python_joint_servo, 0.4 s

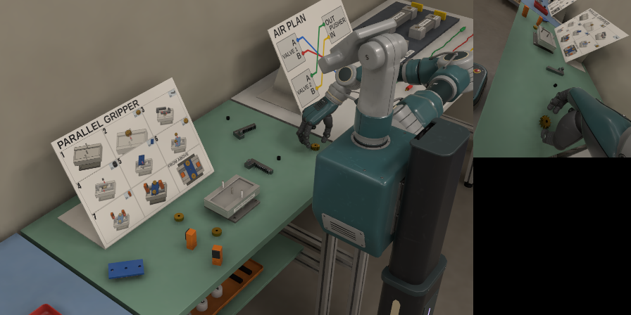R joints 40 93 -59 101 126 -51 -70, 411 -388 31, 1 0 -100, 51 86 1, 40, tips 15 19 124, 24 74 125, 6 74 125, -10 41 66, -22 39 60. Torso joints 624. Base. Camera -443 1046 1162, 51 -63 -59, -78 -63 0
arm.servo_j([0.694, 1.630, -1.030, 1.757, 2.196, -0.891, -1.223])
arm.gripper.move(0.040)
arm.move_thumb(0.015, 0.019, 0.124)
arm.move_index(0.024, 0.074, 0.125)
arm.move_middle(0.006, 0.074, 0.125)
arm.move_ring(-0.010, 0.041, 0.066)
arm.move_little(-0.022, 0.039, 0.060)
torso.move(0.624)
base.move(0.000, 0.000, 0.000)

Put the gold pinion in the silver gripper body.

arm.servo_j([0.677, 1.615, -1.046, 1.748, 2.197, -0.864, -1.245])
arm.move_thumb(0.015, 0.020, 0.124)
arm.move_little(-0.021, 0.039, 0.060)
